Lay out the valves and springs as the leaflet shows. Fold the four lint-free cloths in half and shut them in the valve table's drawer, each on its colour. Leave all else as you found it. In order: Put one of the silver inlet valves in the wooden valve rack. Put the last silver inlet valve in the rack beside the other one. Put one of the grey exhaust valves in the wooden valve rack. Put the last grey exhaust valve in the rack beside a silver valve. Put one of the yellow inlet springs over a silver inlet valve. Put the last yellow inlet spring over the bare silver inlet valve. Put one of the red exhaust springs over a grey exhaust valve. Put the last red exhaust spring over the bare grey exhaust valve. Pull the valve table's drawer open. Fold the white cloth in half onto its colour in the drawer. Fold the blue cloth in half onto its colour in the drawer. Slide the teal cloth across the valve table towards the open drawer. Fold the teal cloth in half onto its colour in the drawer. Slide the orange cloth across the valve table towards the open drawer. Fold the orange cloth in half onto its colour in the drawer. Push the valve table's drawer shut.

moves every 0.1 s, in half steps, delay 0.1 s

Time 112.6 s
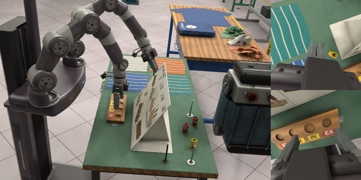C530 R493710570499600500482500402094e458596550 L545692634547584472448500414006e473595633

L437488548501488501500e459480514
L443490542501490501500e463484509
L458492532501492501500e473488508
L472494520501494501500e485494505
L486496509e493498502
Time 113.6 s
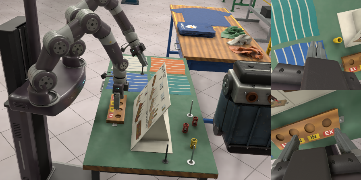C530 R493710570500600500482500402094e458596550 L530690646549584477457500410006e462589636

R497482497e499484499 L497480497e501482501
R497470500e501470501 L497468497e504468504
R497458500e503460503 L499458499e504458504
R499450499e499454499 L497450500e500454500
R499442499e494450497 L497440500e494450497
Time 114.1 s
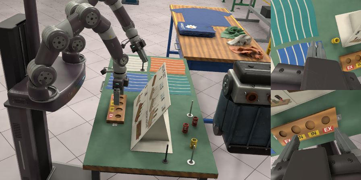C530 R493701570500600500482500402094e458587550 L530681646549584477457501410006e462580636

R497444497e496450499 L497442497e496452499
R497452497e500454500 L497452497e501456501
R499458499e501458501 L499458499e503458503
R499456499e500456500 L499454499e500456500
R499454499e500456500 L499452499e500456500
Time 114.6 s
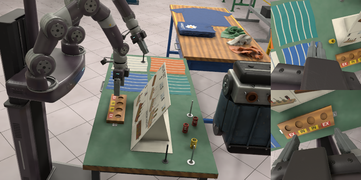C530 R493689570500600500482500402094e457577549 L530669646549584477457501410006e461570636

R497456497e501458501 L497454497e501458501
R496456499e501456501 L497454497e501458501
R497456500e501456501 L497454497e501456501
R499454499e500456500 L497454500e501456501
R499454499e500456500 L497454500e501458501
